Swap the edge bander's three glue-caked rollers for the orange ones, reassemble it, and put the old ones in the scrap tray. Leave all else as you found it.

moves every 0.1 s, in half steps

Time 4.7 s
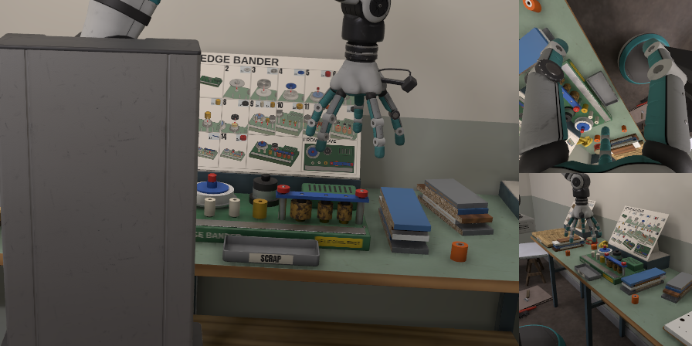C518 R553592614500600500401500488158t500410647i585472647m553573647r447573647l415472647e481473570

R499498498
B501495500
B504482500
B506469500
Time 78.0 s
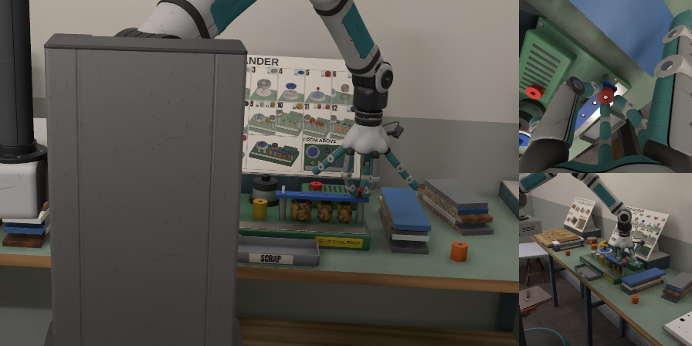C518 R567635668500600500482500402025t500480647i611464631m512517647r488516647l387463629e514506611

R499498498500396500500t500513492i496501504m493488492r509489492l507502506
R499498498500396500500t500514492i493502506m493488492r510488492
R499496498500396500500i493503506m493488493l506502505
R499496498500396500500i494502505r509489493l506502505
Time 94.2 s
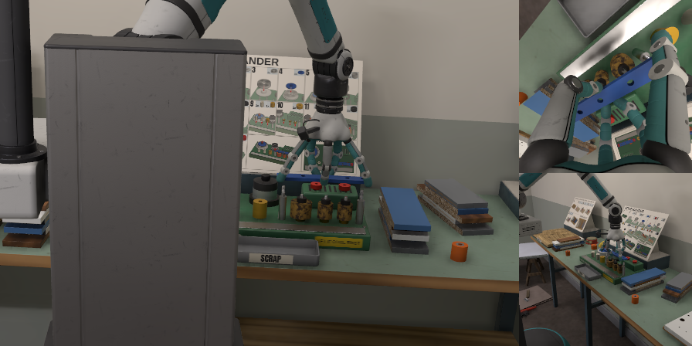C518 R545630669500600500500500600027t500479645i595469643m512518645r488518645l406469642e503495610

R496498498l506502503
R482496498499500498500
R460496497
R431496500
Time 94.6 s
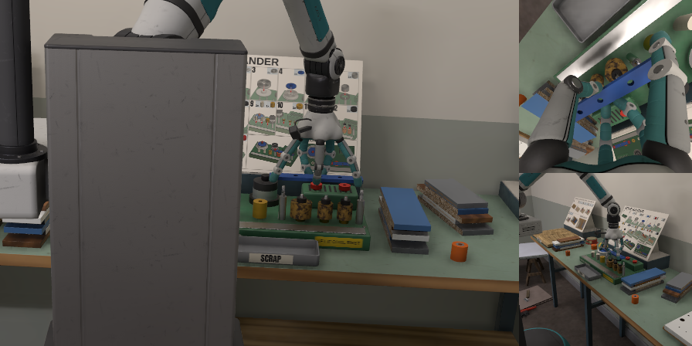C518 R539629669500600500500500600027t500479645i594470643m512518645r488518645l411471645e500493610

R405496500
R387496500m496490495r504490495
R377496499
R377498499
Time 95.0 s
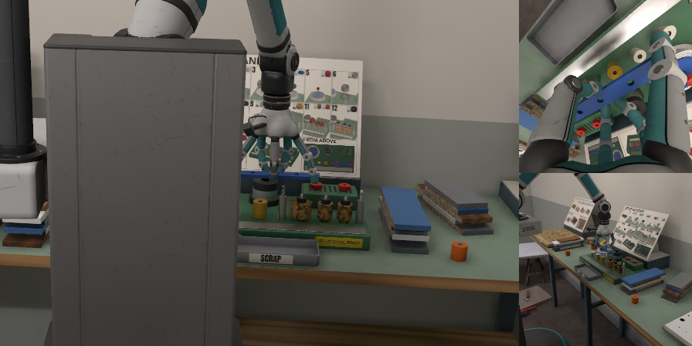C518 R513629669501600500500500600027t500479646i594470643m512518645r488517645l411471645e489488610

R382502498
R395514500
R413530499
R442550500
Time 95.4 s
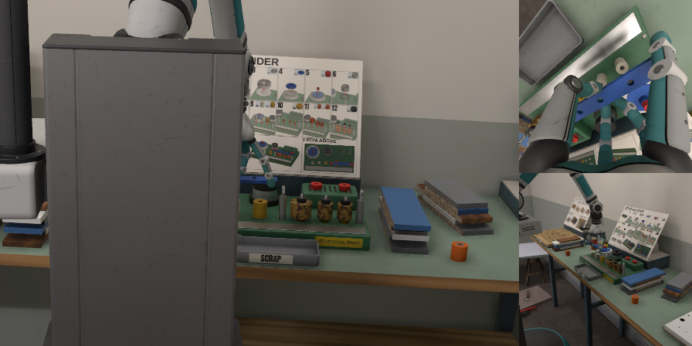C518 R494633669501600500500500600027t500479646i594470643m512518645r488517645l411471645e478487612

R468560499
R487546499
R498526497
R501512497501500502500t500513493m497489495r503489495
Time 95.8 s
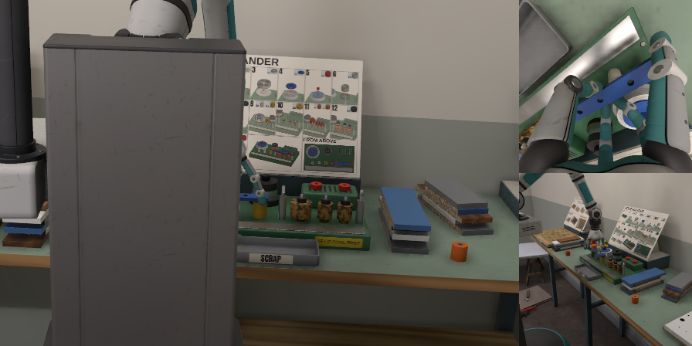C518 R489643669501600500500500600027t500479646i594470643m512518645r488517645l411471645e478492619

R501506497
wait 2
Rt500507497m498495498r502495498
Rt500501500m500499500r501500500
Rt500499500m500501500r500501500
Rm501501500r499501500
Rt500499500
R501498497m501501500r499501500
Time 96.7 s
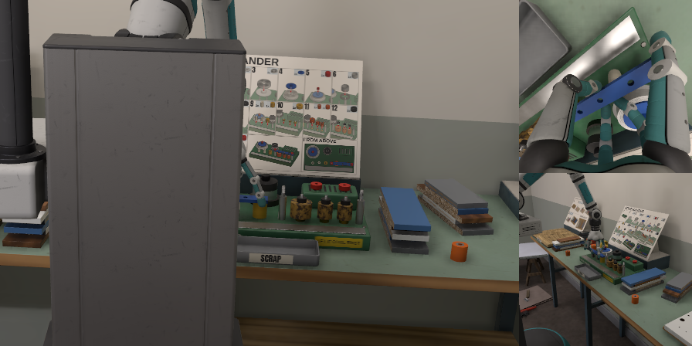C518 R489644669500600500500500600030t500476646i594470643m513519646r487519646l411471645e478493619

R501494497t500495500i501500499m504504500r496504500l498500499
R502488499t500493500i510497493m505506500r495506500l488496494
R502476499i514495490m504505501r496505501l487496492
R501466497i515495489l487496492
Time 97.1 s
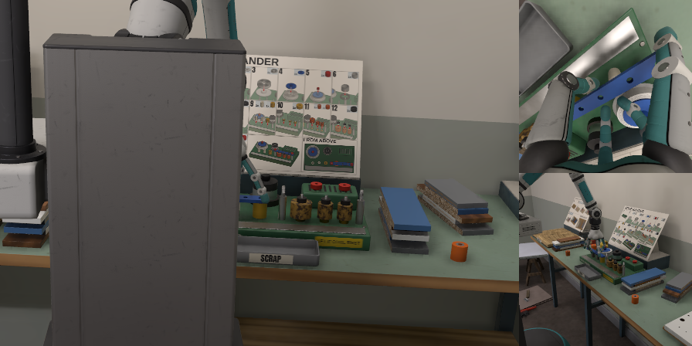C518 R489641669500600500500500600042t500470646i601468639m517524646r483524646l402468641e478491618

R499460498i510496492l489496492
R499462498i506498495l490497492
R501476497i504499497l492497493
hold
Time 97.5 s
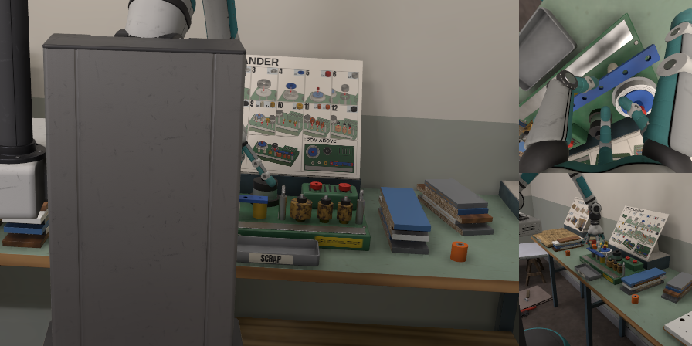C518 R489634669500600500500500600045t500469646i612464630m518525647r482525646l391465633e477487613

R502498499i501500499l498499498
Rl497499498
Ri502499498
Rl496499496
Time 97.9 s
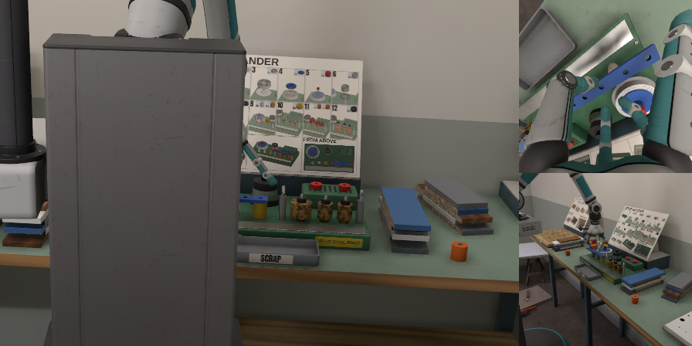C518 R489634669500600500500500600045t500469646i611464631m518525647r482525646l390464632e477487613

hold
Ri501500499
R502500499
hold
